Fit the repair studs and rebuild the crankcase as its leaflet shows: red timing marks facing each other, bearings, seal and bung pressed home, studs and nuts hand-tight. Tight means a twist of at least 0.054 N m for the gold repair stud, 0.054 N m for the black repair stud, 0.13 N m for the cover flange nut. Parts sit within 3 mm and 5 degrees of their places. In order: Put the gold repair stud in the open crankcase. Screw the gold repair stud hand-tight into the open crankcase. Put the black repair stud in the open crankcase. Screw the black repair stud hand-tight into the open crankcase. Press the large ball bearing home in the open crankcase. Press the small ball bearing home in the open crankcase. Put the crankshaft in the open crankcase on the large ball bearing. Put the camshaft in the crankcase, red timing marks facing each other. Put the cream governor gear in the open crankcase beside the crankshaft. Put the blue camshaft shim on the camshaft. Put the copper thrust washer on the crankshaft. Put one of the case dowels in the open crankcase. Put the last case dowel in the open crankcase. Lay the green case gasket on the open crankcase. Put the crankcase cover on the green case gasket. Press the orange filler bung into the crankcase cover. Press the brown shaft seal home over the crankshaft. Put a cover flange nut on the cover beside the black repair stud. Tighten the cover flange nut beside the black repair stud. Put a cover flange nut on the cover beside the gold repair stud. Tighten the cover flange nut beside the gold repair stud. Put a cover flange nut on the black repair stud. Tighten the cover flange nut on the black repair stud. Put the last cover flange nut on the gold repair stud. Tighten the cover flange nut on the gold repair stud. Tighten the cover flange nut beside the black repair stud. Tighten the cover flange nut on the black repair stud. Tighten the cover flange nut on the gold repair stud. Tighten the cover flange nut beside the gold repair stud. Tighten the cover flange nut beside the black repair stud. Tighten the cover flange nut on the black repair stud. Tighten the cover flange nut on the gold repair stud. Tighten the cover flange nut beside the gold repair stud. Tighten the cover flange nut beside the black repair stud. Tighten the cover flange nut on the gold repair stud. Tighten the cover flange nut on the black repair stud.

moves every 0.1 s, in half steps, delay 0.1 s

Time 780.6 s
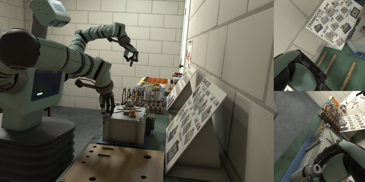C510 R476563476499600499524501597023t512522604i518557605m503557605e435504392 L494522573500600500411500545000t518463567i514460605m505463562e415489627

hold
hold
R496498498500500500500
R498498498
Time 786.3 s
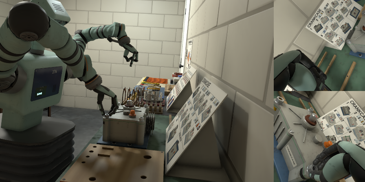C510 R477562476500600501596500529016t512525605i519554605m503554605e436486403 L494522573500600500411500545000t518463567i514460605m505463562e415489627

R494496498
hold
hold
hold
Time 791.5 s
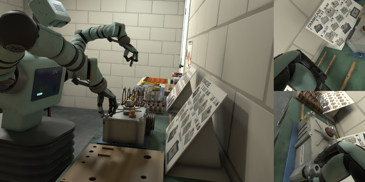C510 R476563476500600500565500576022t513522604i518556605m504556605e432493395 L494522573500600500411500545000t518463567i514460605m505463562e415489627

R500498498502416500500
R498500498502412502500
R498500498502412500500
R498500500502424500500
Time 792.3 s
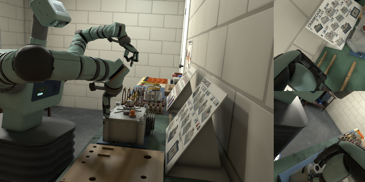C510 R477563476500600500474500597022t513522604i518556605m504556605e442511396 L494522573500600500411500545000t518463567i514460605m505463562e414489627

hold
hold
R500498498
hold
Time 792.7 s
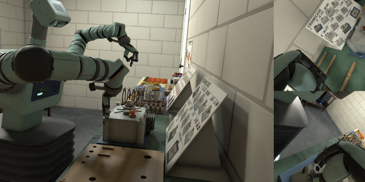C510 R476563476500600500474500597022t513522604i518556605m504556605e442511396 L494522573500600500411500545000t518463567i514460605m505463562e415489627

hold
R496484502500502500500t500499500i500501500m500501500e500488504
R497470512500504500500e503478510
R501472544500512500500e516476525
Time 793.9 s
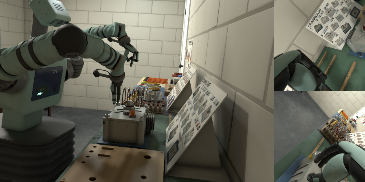C510 R481558516499600499511501599024t513521604i518557605m504557605e455495427 L494522573500600500411500545000t518463567i514460605m505463562e415489627

R503520544502512498500
R499522520502506498500
R498516504
R498508498
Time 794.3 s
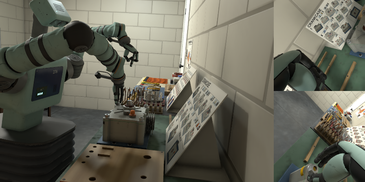C510 R482562527499600499522501598024t513521604i518557605m504557605e457493439 L494522573500600500411500545000t518463567i514460605m505463562e415489627

hold
hold
hold
hold
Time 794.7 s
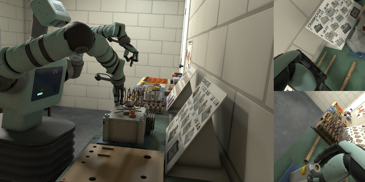C510 R482563527499600500522500598024t513521604i518557605m504557605e457493439 L494522573500600500411500545000t518463567i514460605m505463562e415489627

R496496498
hold
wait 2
Re507520491
Re515544483 Le506500500
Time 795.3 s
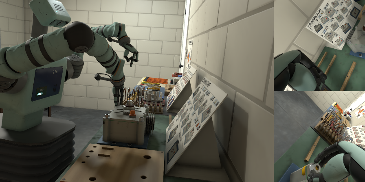C510 R482563527499600500522500598024t513521604i518557605m504557605e457493439 L494522573500600500411500545000t518463567i514460605m505463562e415489627

R498498498t500501500m500499500e517554481
R498498498500502500500t500505500i500495500m500495500e513546487
R496498498500504500500e508528493
R496496498500522500500t500505500i500495500m500495500
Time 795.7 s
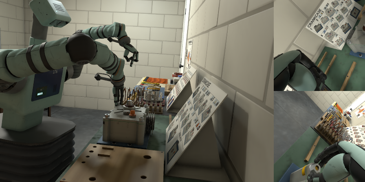C510 R482563527499600500522501597022t513522604i518557605m504556605e460502435 L494522573500600500411500545000t518463567i514460605m505463562e415489627

R498496500500550500500t500504500i500494500m500494500
R496498500500568500500t500504500i500494500
R494498498500574500500t500504500i500494500m500497500e473430550
R496498498500574498500i500497499m500498499
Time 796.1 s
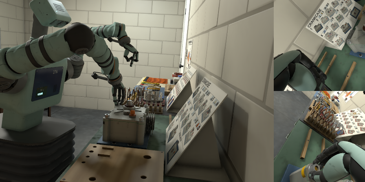C510 R482563527499600500553501585013t512526605i518551606m503551606e456491440 L494522573500600500411500545000t518463567i514460605m505463562e415489627

R496500498500574498500t502517494i499487495m500491496
R498500498500556500500t504530486i498479490m501486494
R498502496500526500500t504531483i498478489m501485493
Rt503527486i498482491
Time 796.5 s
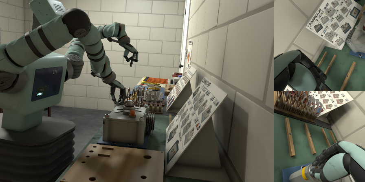C510 R482562528499600501588500548003t514532604i518546604m503550606e451481452 L494522573500600500411500545000t518463567i514460605m505463562e415489627

Rt502518490i499486493m501488494
Rt503503499i500496498m501493497
R498506494498500500500t500476512i501515507m500509506
Ri501517508
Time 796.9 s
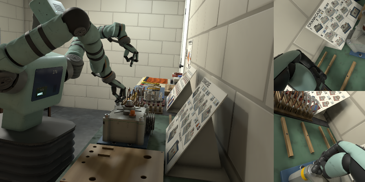C510 R482562528499600501589500546000t513556592i517532598m504537598e451481452 L494522573500600500411500545000t518463567i514460605m505463562e415489627

Rt500474510i501520507m499517508
R496508502t502478505i501519504m500516504
R500512502m500513501
Rt501492501i500509501m501507501
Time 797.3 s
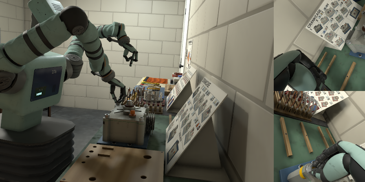C510 R482561527500600501589499545007t512530604i518549604m503551605e451480452 L494522572500600500411500545000t518463567i514460605m505463562e415489627

Ri500503500
Rm500499500
Ri500499500
hold
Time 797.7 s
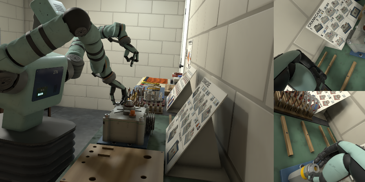C510 R482563527500600500589500546023t513522605i518557605m504558606e451481452 L494522573500600500411500545000t518463567i514460605m505463562e415489627

R498498500500498500500
R498498500500468500500
R496498498500426502500
R498498496500406500500
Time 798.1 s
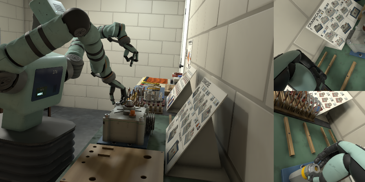C510 R482563528500600500584500555022t513522605i518556605m503557605e452482450 L494522573500600500411500545000t518463567i514460605m505463562e415489627

R500498496502402500500e541608429
R500500496502400500500
R500502496502398500500
R498500498500396502500
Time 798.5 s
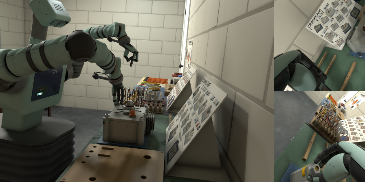C510 R482563527500600499525501597022t513522605i518556605m503557605e460503435 L494522573500600500411500545000t518463567i514460605m505463562e415489627

R496500500500396502500
R496498500502424502500
R496498498502466500500
hold
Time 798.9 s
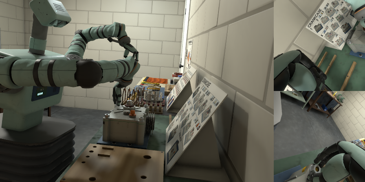C510 R482563527499600499457500590022t513522605i518556605m503557605e464521442 L494522573500600500411500545000t518463567i514460605m505463562e414489627

hold
Rt500501500
R500498498500502500500t500505500i500496500m500495500
R500498500500508500500
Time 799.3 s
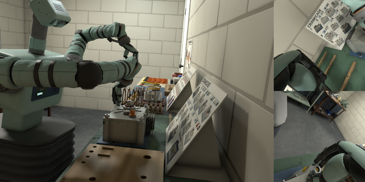C510 R482563527500600500453500588022t513522605i518556605m503557605e464521442 L494522573500600500411500545000t518463567i514460605m505463562e415489627

R500498500500534500500t500505500i500495500m500495500
R498498498500560500500t500505500i500495500m500495500
R496500496500572500500t500505500i500495500m500495500e489448461
R498500498500574500500t500502499i499499499m501499499
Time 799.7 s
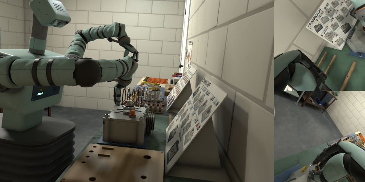C510 R482563527500600499477501597013t513527605i518552605m503552606e463518438 L494522573500600500411500545000t518463567i514460605m505463562e415489627

R498500498502574500500t502517494i499489496m501493497
R498500500502570500500t504531485i498480491m501488494
R498500500500544500500t500503499i499498499m500499500
R496500498t504516494i499491496m501495498
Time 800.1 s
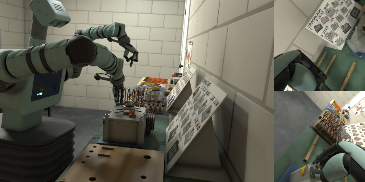C510 R482563527499600500531500595004t511531604i518548605m503548604e459500436 L494522573500600500411500545000t518463567i514460605m505463562e415489627

Rt508528486i499482492m501491496
Rt508533482i499478490m501488494
Rt508532482i498478489m501488494
Rt509529483i498479489
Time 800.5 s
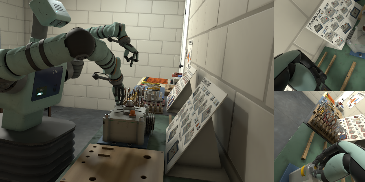C510 R483562527500600500538500593002t508534603i518549605m503547605e458497436 L494522573500600500411500545000t518463567i514460605m505463562e415489627

R492510501t504509494i498487493m501495497
Rt500480510i499502500m500510504
Rt499468515i502520507m500514506
Rt500465513i501523507m500517506
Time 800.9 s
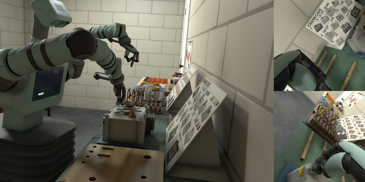C510 R484563527500600500538500593000t512557591i517536598m503540600e458497436 L495522573500600500411500545000t518463567i514460605m505463562e415489627

Ri501524507m501511503
Rt502482504i499514503m501506501
Rt501492502i499503501
Rt500498501
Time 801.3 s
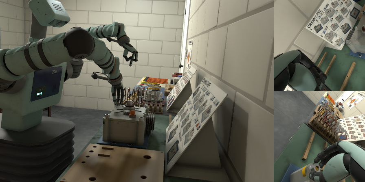C510 R482563527500600500538500593021t512524604i518559606m503556605e458498437 L493521573500600500411500545000t518463567i514460605m505463562e414489627

Ri500497500
R496494496
R496494498500498500500
R498496498500470500500
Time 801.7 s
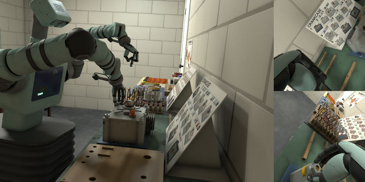C510 R482563527499600500538500593022t513522605i518557606m504557605e458498437 L494522573500600500411500545000t518463567i514460605m505463562e415489627

R500498498500436500500
R500496498502446500500
R500496498502478500500
hold
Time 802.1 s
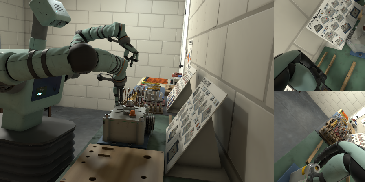C510 R482563527499600500506500600022t512522605i518556606m504557605e461509434 L494522573500600500411500545000t518463567i514460605m505463562e415489627

R494498498500500500500
Rt500502500i500497500m500498500
R498498500t500506500i500494500m500495500
R500496500500506500500i500494500
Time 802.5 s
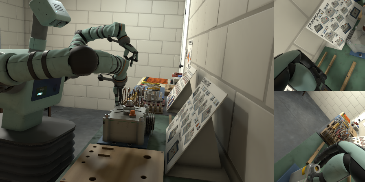C510 R482563527499600500505500600021t513522605i518556606m504556605e461510434 L494522573500600500411500545000t518463567i514460605m505463562e415489627

R498496500500528500500t500506500i500493500m500495500
R496496500500554500500t500506500m500495500
R496496500500570498500t501506498i500495498m500499499
R496498498500574500500t503522492i499485494m500492497
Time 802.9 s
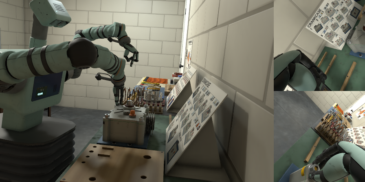C510 R482563527499600500526500597012t512527605i518550606m504552606e460502435 L494522573500600500411500545000t518463567i514460605m505463562e415489627

R498498498500574500500t504533483i498478489m501488494
R500498498500574500500t503531484i498479490
R504502498500552500500t503528485i498483491
Rt504513493i499492496m500489496
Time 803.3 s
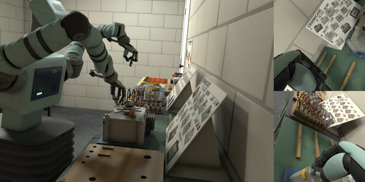C510 R481561528500600501574500568000t511544599i517537601m504550605e453483446 L493521573500600500411500545000t518463567i514460605m505463562e415489627

Rt503498503i500501501m500497500
R500496494500500500500t500474513i501516507m500508506 L499496492
Rt500474513m500509507
Rt500478509i502514506m500507505
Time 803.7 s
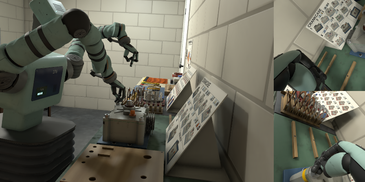C510 R482562529499600501579500561000t512553595i517535600m503540600e452482449 L494522573500600500411500545000t518463567i514460605m505463562e415489627

Rt501488504i499507502m500505503
Rt501494502i499500500
hold
Rm500501501
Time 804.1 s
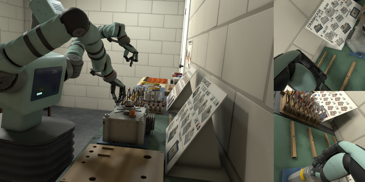C510 R482561528500600501579500561002t513532604i518548605m503547604e452482449 L494522573500600500411500545000t518463567i514460605m505463562e415489627

Rt500498500i500502500m500503502
R496506498t500493500i500508500m500509501
R496504496t500491500i500509500m500511501
R496500498m500507500
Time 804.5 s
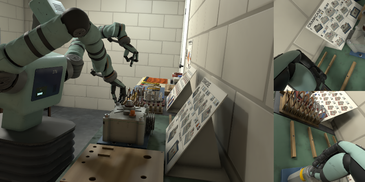C510 R482561528500600500579500561008t513529604i518549605m503550605e452482449 L494522573500600500411500545000t518463567i514460605m505463562e415489627

hold
hold
hold
hold
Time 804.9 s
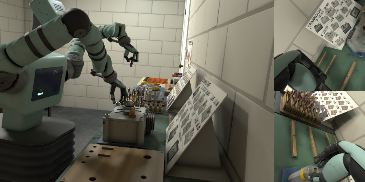C510 R482561528499600500579500561022t513522605i518556605m503557605e452482449 L494522573500600500411500545000t518463567i514460605m505463562e415489627

hold
R498500494500468500500
R497502492500434500500
R501502492500424500500
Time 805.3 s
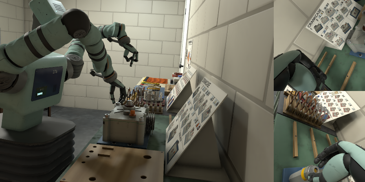C510 R482562528499600500573501569022t513522605i518556605m503557605e453484446 L494522573500600500411500545000t518463567i514460605m505463562e415489627

R502504496502424500500
R500504498502424500500
R498502498502428500500
R496502498502454500500
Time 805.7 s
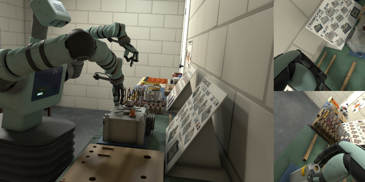C510 R482563527500600500523501597022t513522605i518556605m503557605e460501436 L494522573500600500411500545000t518463567i514460605m505463562e415489627

R496500500
hold
hold
R498498498500476500500t500501500m500499500
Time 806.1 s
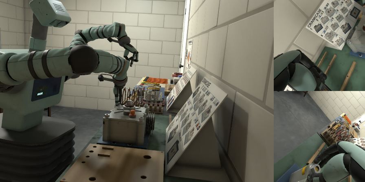C510 R482563527500600500503500600023t513522605i518556605m503557605e461509435 L494522573500600500411500545000t518463567i514460605m505463562e414489627

R500498496500450500500
R500498498500440500500
R498498498500444500500
R496498500500466500500
